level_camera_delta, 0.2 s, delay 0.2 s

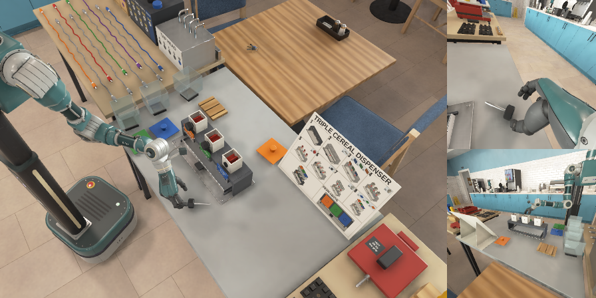R -154 1241 653, 42 91 -1, -3 0 -100, 54, tips 15 12 124, 24 81 126, 6 81 125, -10 40 66, -21 39 59. Base. Camera 1320, 0 82 58, 100 0 0

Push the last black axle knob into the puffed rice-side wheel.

R500506499500501500501t500499500i500499500m500500500r500500500l500500499 B500500500
